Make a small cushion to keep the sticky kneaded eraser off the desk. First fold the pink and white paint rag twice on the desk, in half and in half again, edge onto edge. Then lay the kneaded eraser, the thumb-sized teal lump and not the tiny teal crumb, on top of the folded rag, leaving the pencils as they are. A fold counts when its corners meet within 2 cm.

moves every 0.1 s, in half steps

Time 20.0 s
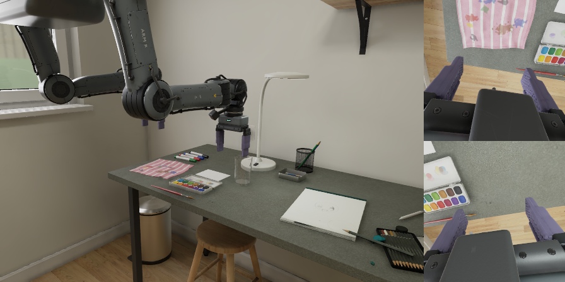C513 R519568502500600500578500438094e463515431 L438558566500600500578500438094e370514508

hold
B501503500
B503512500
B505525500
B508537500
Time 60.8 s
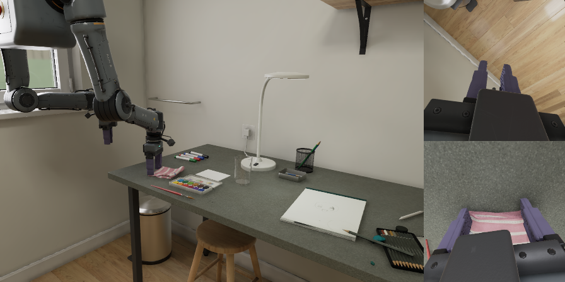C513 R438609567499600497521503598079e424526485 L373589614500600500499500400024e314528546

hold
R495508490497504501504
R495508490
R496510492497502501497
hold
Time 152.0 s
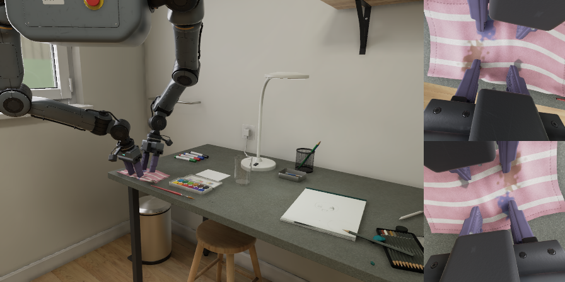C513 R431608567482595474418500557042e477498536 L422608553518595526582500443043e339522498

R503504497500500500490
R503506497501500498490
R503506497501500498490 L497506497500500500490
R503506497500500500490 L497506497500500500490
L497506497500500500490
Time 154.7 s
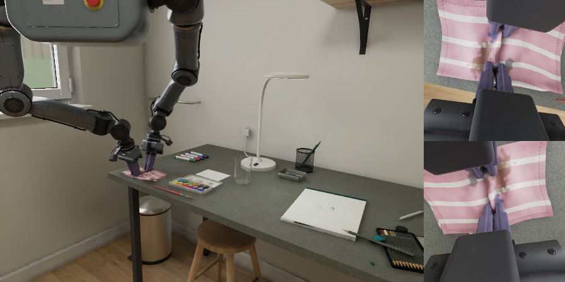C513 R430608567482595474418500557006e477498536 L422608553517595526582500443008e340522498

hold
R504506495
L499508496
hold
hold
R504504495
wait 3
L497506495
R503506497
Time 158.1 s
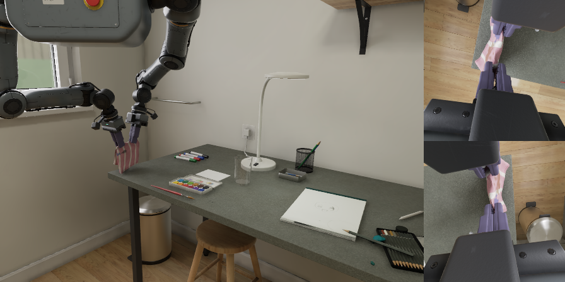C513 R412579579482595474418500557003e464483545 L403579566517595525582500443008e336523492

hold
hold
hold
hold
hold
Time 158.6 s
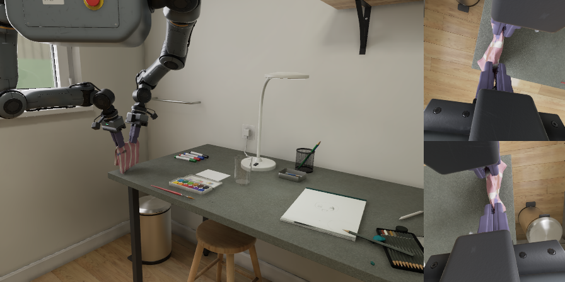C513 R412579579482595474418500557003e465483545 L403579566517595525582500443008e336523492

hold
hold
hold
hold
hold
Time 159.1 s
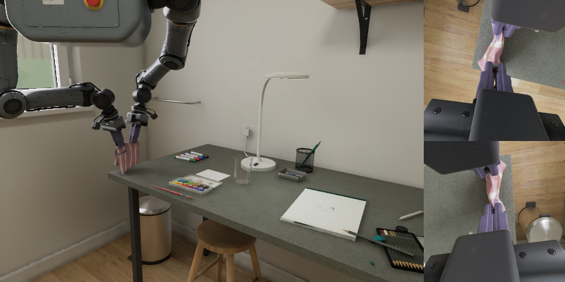C513 R412579579482595474418500557003e465483545 L403579566517595525582500443008e336523492

hold
hold
hold
hold
hold
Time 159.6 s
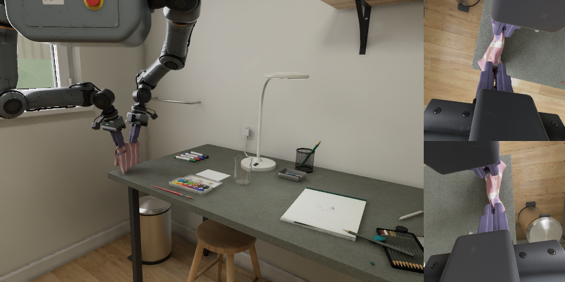C513 R412579579482595474418500557003e465483545 L403579566517595525582500443008e336523492

hold
hold
hold
hold
hold
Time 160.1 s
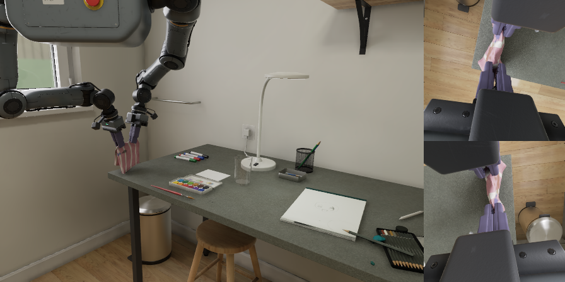C513 R412579579482595474418500557003e465483545 L403579566517595525582500443008e336523492

hold
hold
hold
hold
hold
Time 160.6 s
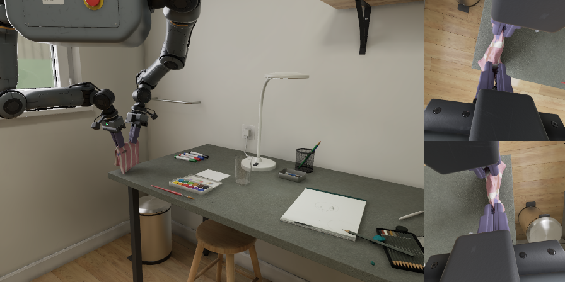C513 R412579579482595474418500557003e465483545 L403579566517595525582500443008e336523492

R521510486 L521504486
R543520472 L546510471
R559524463 L561516461
R559520463e590518488 L559518461
R555518461 L555518461
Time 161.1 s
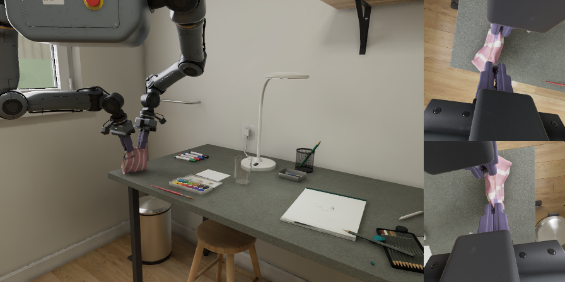C513 R424584571482595475418500557003e482489543 L415583558517595525582501443008e337524492

R558518458500500500500 L558520460
R559520456 L558520458
R558520460 L558518458
R555522461 L558520460
R555524461 L555526461
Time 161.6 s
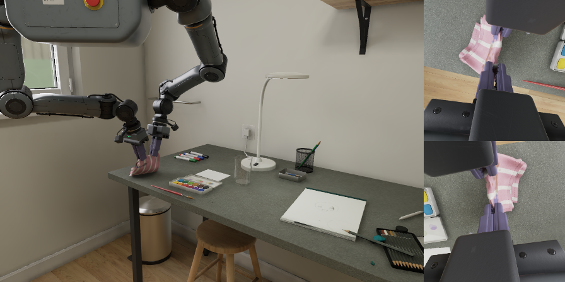C513 R440589560482595475418500557003e502494536 L431589547517595525582501443008e342524496

R549534468 L547534467
R539544473 L539542471
R531550477 L533548477
R530550478 L530548478
R527542482 L525540483
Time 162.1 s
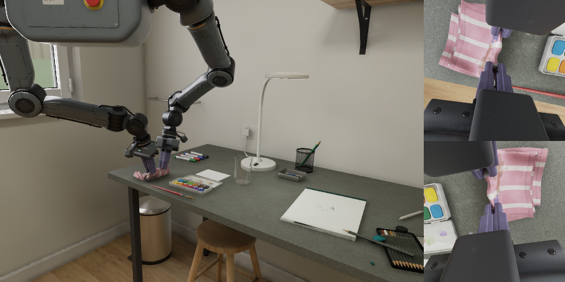C513 R450602553482595474418500557003e509498529 L441601540517595526582501443008e349523501

R521528488502500501523 L520528485501500498518
R511514493 L511514493
R506504496500500500500 L506504496500500500500
R505500497 L506500496
R508500496 L508500494
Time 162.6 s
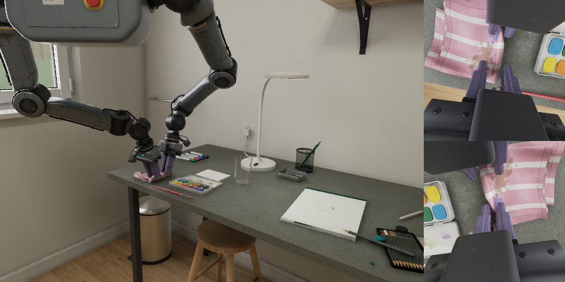C513 R453604551482595475418500557019e511499527 L444604538517595526582500443026e352523501

R513498492 L513498492
R516496489 L516498489
R520494485 L520494485
R521486488500500500519 L518486485500500500519
R516462501 L501458485e486500497
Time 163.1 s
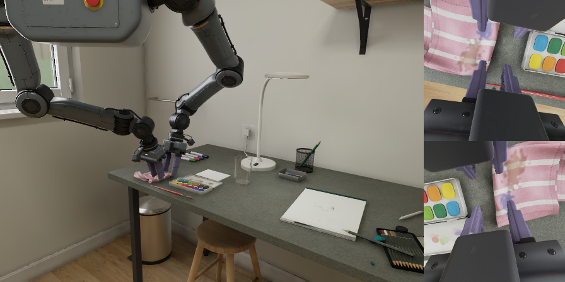C513 R458602548482595475418500557045e517498525 L449601534517595526582500443026e355524501

R508440520500500500520 L477438488500500500534e461500489
R491448547 L442450498e439500482
R475470568 L416476506e422498476
R468482578 L401486511e416494472
R471484575 L408488510e425490473
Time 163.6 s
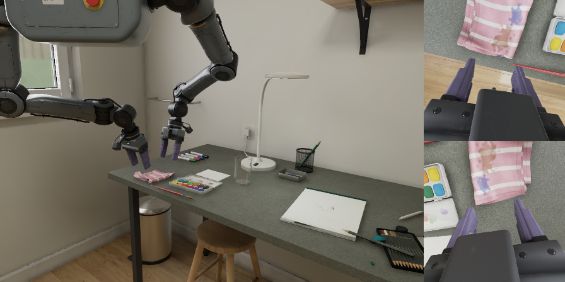C513 R454591564482595475418499557060e512493532 L429591535517595526582500443060e338523495

R485490546 L448494506e455492483
R496498513 L485500501e485498493
R504502499
hold
R497500501501502498496 L497500501
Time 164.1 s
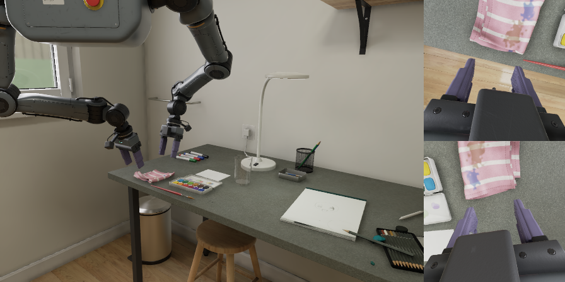C513 R452590568482595475418500557060e507491536 L425590535517595526582500443060e332522493

R495502503499514496500 L494500504497500501500
R491504503499528496492 L489500507495500503500
R488504504500534494500 L489500509495500503500
R490502505500536494488 L488498511495500503500
R487502506500536494500 L486498510495500503500
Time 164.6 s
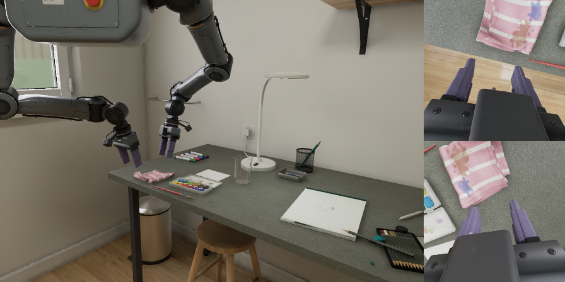C513 R450591569481596480437504578048e507493534 L422590537515596522582500443060e334523489

R489504507500536494496 L488500511497500503500
R487504506500536494500 L488500511497500503500
R490504505500534494496 L485498512494500504500
R488504504500534494500 L487500508494500504500
R489506503500536494496 L489500509497500503500
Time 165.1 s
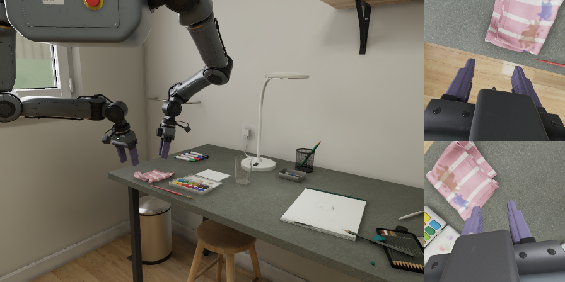C513 R447592571481597486467507594036e506496532 L419590540512598518582500443060e338525485

R489506503500536494500 L488500511497500503500
R491506503500534494496 L488498511495500503500
R491506503500534494500 L489498509495500503500
R491508501500536494496 L486500510494500504500
R490508499500536494500 L486500510
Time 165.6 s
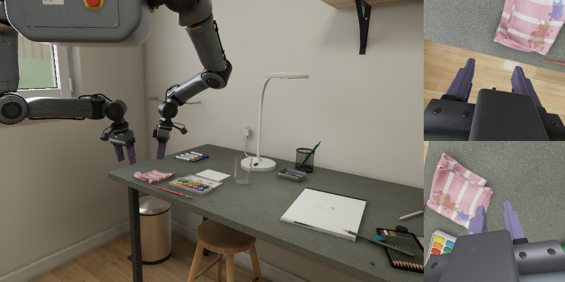C513 R444594571484598492501508600028e505500530 L415590543510599513582500443060e343526482

R492508499500534494496 L488500511497500503500
R490510499500534494500 L486500510494498504500
R491510497500536494500 L488500511
R493510496500536494500 L489500509497500503500
R492510497498534493500 L486498510494500504500
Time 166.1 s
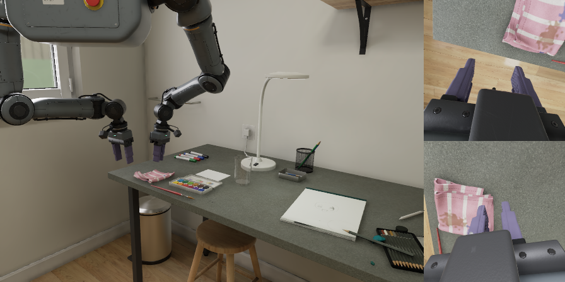C513 R442597570488599496534508594024e503503527 L412590545507599509582500443060e348527480

R492508499500534494500 L488498511495500503500
R492510497500536494500 L488498511497500503500
R491512495500536494500 L487500508496500505500
R491510497500536494500 L487500508494500504500
R492508497500534494500 L488498511495500503500
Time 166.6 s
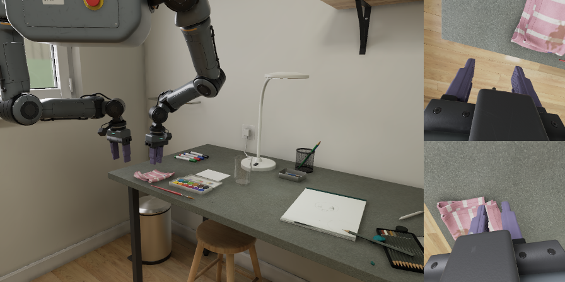C513 R439600570493600499564505577024e499507524 L408589548504600504582499443060e355528480

R492510497500534494500 L488498511495500503500
R491510497500536494500e482506498 L488500511497500503500
R491510495500536494500 L488500511497500503500
R492510497500534494500 L485500512494500504500
R493510496498532493500 L489500509
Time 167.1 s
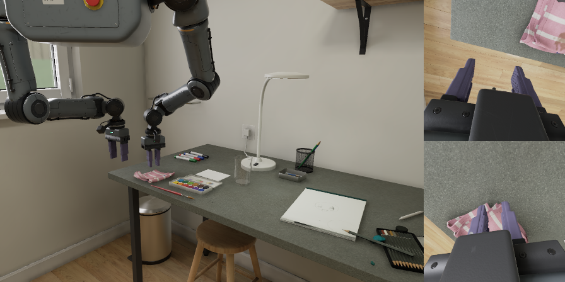C513 R437602569499600500586501551024e494509523 L405589551501600500583499443060e360527481

R496506499499520496500 L494498504
L496498501499500502500
R500500500 L500500500
hold
R498502499
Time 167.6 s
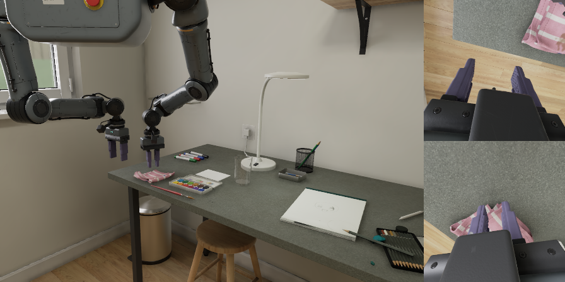C513 R437603569500600500589500546024e492510522 L404589551500600500582500443060e361527481

R499514497
R497528495499500502500
R497530497
R500524500
R502512501
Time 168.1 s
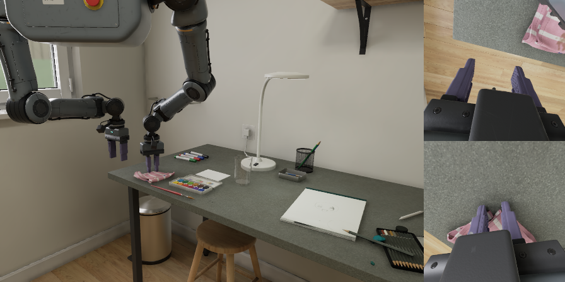C513 R436609568500600500589500546024e490510522 L404589551500600500582500443060e361527481

hold
R501506498
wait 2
R501506498503500499500
R501506498504500495495
R503506499
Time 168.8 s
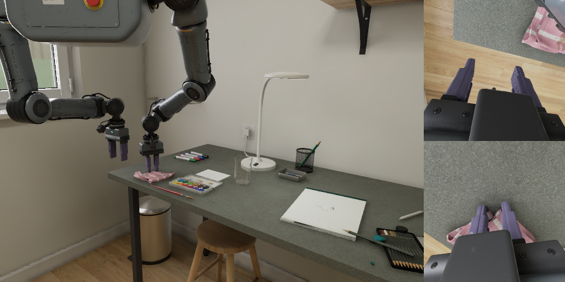C513 R436609568502600501589497546024e489511522 L404589551500600500582500443060e361527481

R504506501500500500490
R506506502500500500490
R508506501500500500490
R506506500500500500496
hold
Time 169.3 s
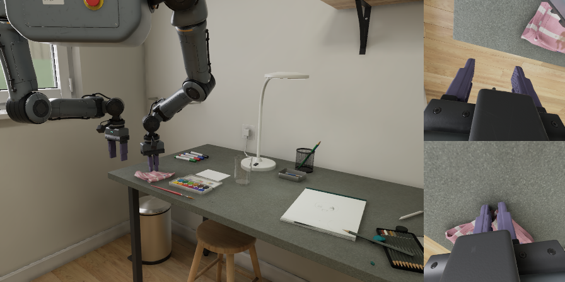C513 R437609569503600501589497546012e489510522 L404589551500600500582500443060e361527481

R506506500
hold
hold
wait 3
L525510502512500489489e447498520
L550520502523502480478e393492538
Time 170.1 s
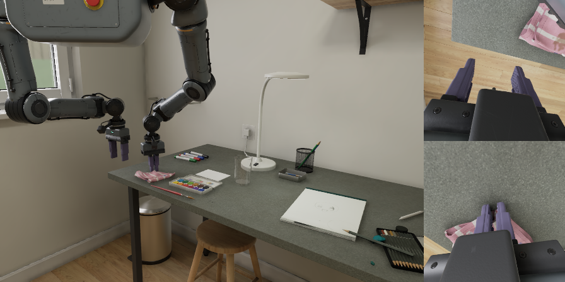C513 R438609569503600501589497546011e490510522 L407590552503600503582499443060e357527483

L554524497528502478500e378484544
L556526496528502473467e396478541
L557526494528504473500e423476536
L556524497527504475460
R501506496 L547528503521502482500
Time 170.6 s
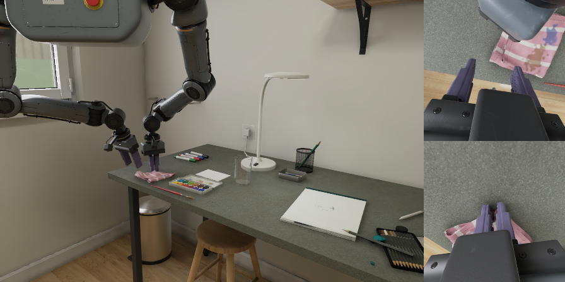C513 R438609569503600501589497546011e490510522 L422597551524593528581497441050e333522493

L535532508512500489500
L525530508506500494500
L515530505
L506528502
L501524498
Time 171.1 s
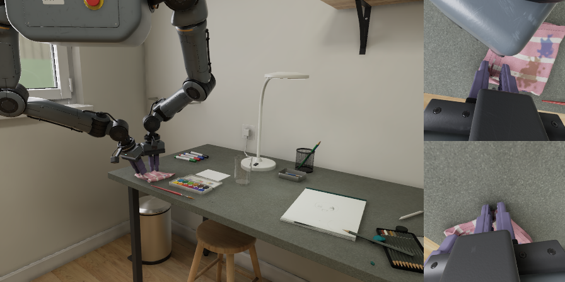C513 R438609569503600501589497546011e490510522 L428605553529590533580496441020e337522496

hold
L500504500
hold
hold
hold
L497502495
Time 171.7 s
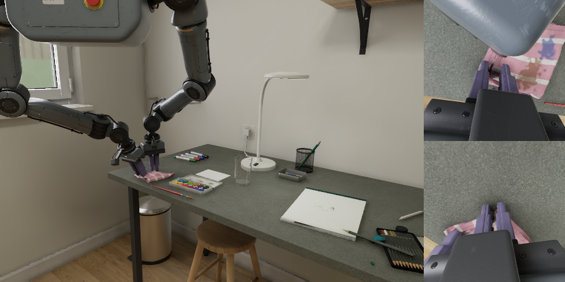C513 R438609569503600501589497546011e490510522 L428607553529590533580496441020e338523496

L494502492
L493502489
L493500489
hold
L497502497
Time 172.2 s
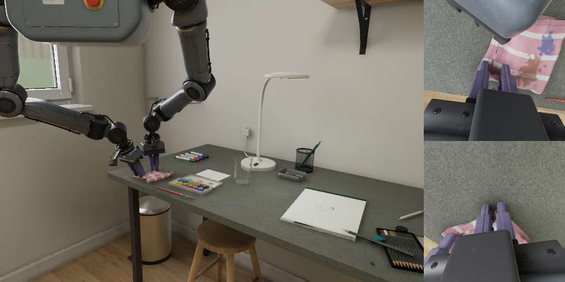C513 R438609569503600501589497546011e490510522 L426607551529590533580496441020e336522495

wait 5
L499502497
hold
hold
hold
L499488496
L499476496
L499470497
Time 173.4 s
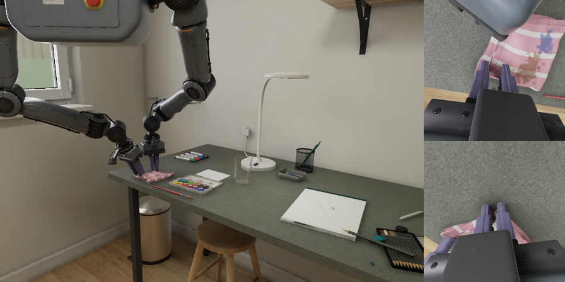C513 R438609569503600501589497546011e490510522 L426604551529590533580496441020e335522494

R501504498 L496468499497500501517
R501498498 L485460493491500509500
R500492500 L470454490482500515534
R499484502 L458456494477498518500
R499478504 L449464502477498520540
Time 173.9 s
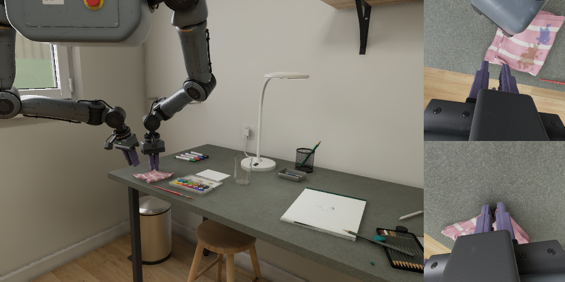C513 R437607569502600501589497546011e490510522 L420593549520595523581497441020e336524489

R498472506499500502500 L444474511476498522500
R498466506499500504500 L437484517476498522500
R497462508499502504500 L435490518476498522500
R497464508499500504500 L438490515479498520500
R496478505 L462494506485500512500
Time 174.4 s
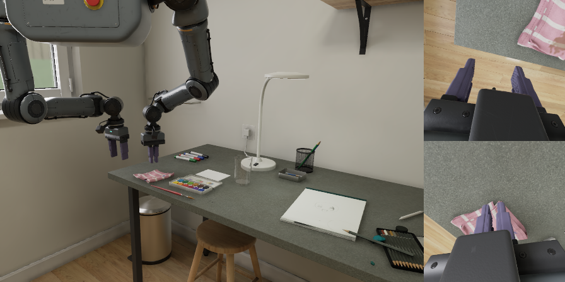C513 R437599571500600501589500546011e492509523 L405588553504600504582499443060e359527482

L487500500494500506500
L499502497
hold
hold
hold
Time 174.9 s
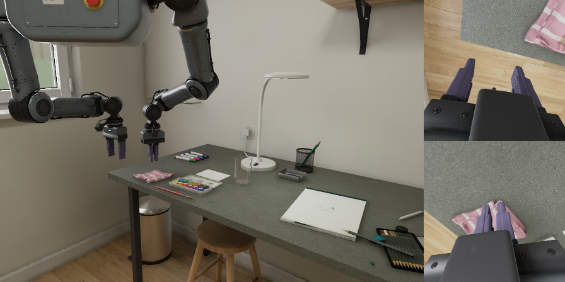C513 R437597571499600500589500546011e492509523 L402588553499600500582501443060e362527482

hold
L502500501
hold
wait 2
R513490498500514500521 L461500508500508500500
R525480496500528500540 L422500514501518498500
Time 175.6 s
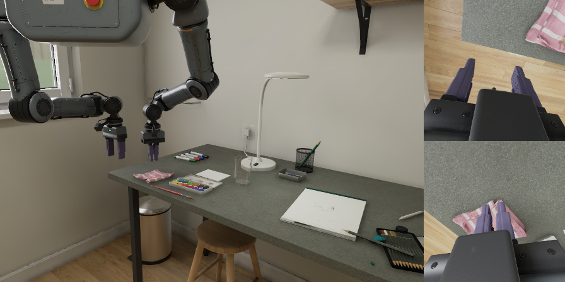C513 R438596571499600500591500542011e493509523 L399588554499600500581501441060e361527482

R529476495498532499540 L406500515501520498500
R527478494498532499540 L408500516500520500500e496502488
R528476497500532500540 L410500518500520500500e497502491
R529476495500532500527e521500494 L408500518500520500500e495500496
R529478495499532497500e524490504 L410500517499520502500e493500502
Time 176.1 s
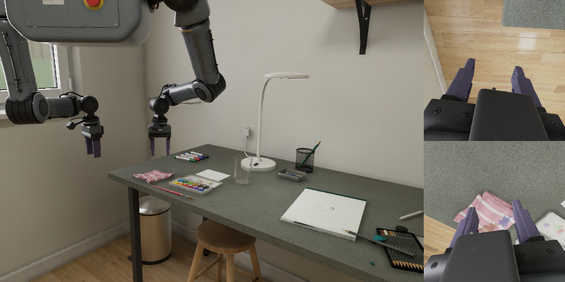C513 R446589570499600500599501513061e499510519 L373588558501600500568499426060e360528479

R526478498499530497500e528482511 L417500517499518502500e491500508
R518486497498518499500e520486509 L448500510500512500500
Re507494504 L482498504
hold
R498500499500500500500 L500500500
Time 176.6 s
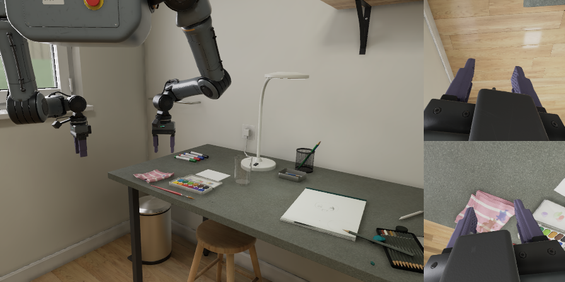C513 R449586569500600499600500498061e503508521 L362588561501600500561499421060e360527481

R497500501
B500500499
B497498493
B492493482
B486488470
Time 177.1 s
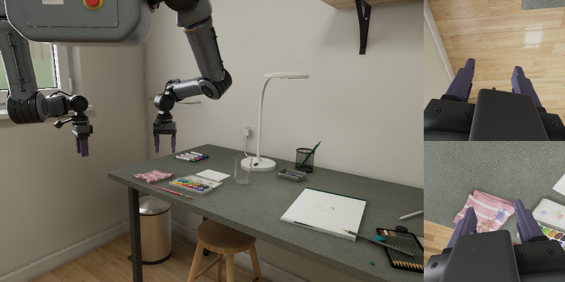C513 R452586567500600500600500496061e505508518 L364588561500600500559500419060e361527481

L508502496500500500500 B481484458
B476481447
B472478438
B469476432
B467474428
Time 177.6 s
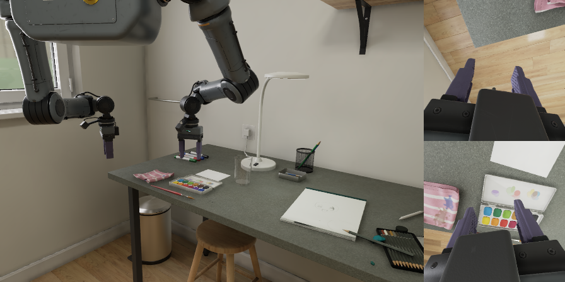C513 R484586543500600500597500475061e525508484 L397588555500600500541500409060e376527478

B465473425
B465473425
B467475428
B470477433
R497500503 B472479439
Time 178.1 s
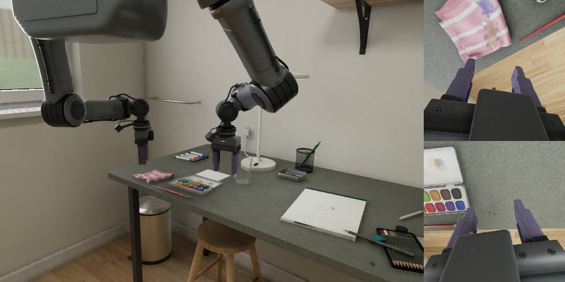C513 R516586502500600500586500450061e539508434 L435588537500600500514500401060e394527469

B476481447
B481484458
B487488470
B492493482
hold
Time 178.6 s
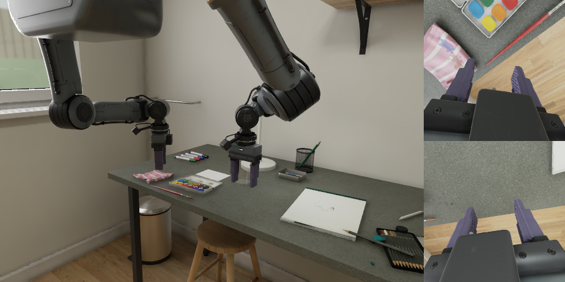C513 R528586477500600500578500438061e541508407 L453588524500600500500500400060e402527463

B501494500
B503485501
B504474500
B504465500
B505457500
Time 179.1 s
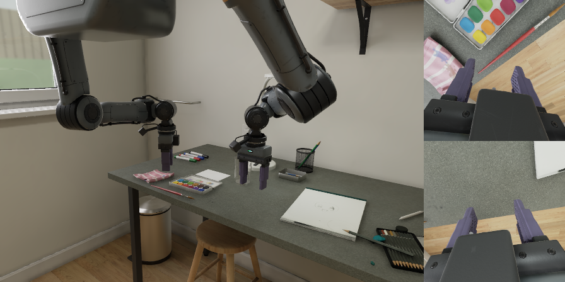C513 R536586473500600500578500438061e550508402 L462588519500600500500500400060e411527457

B507449500
B508443500
B508439500
B508436500
B509434500
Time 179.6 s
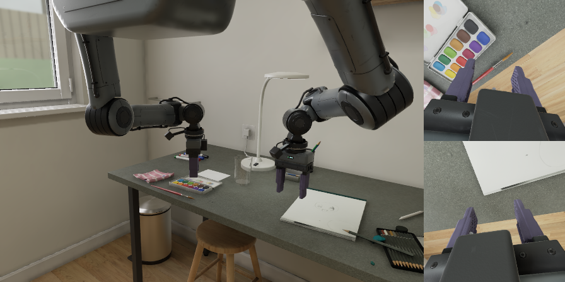C513 R564586456500600500578500438061e577508385 L489588503500600500500500400060e438527441

B509433500
B509434500
B508436500
B508439501
B508444501
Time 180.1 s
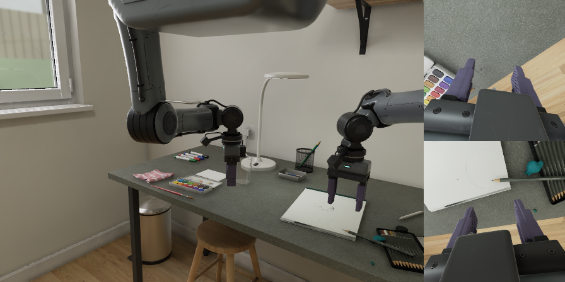C513 R595586437500600500578500438061e608508367 L520588484500600500500500400060e469527422

B507451500
B505459500
B504466500
B503475500
B502485500
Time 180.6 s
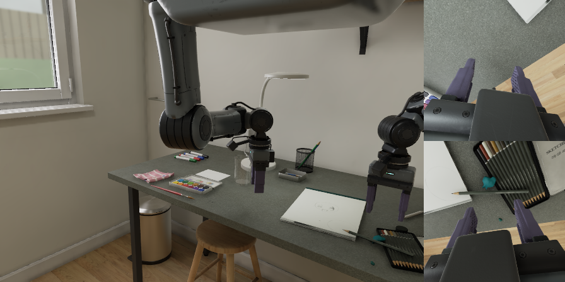C513 R614586426500600500578500438061e626508356 L539588473500600500500500400060e488527411

B501494500
hold
hold
hold
hold
